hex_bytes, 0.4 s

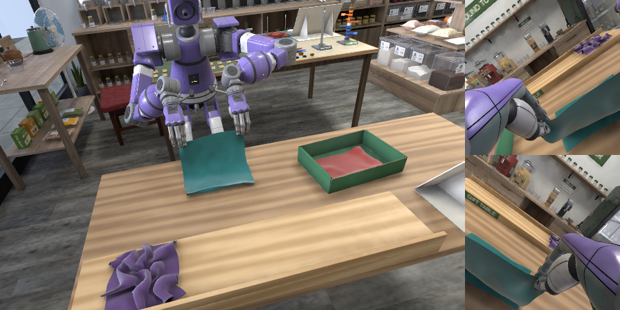R -215 523 851, 6 96 -29, 21 -29 -93, 0, tips 15 39 125, 20 51 126, 5 49 126, -13 47 121. L -14 524 909, 6 96 -29, -22 29 93, 0, tips 14 -40 125, 20 -51 126, 5 -48 126, -13 -47 122. Base. Camera 658, -4 57 82, 100 7 0

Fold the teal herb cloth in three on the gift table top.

8018017F48287FF800FFF8008008008008008008008008008008008008078637CD7D98017FFFFF800800800800800800800800800800800800800800800
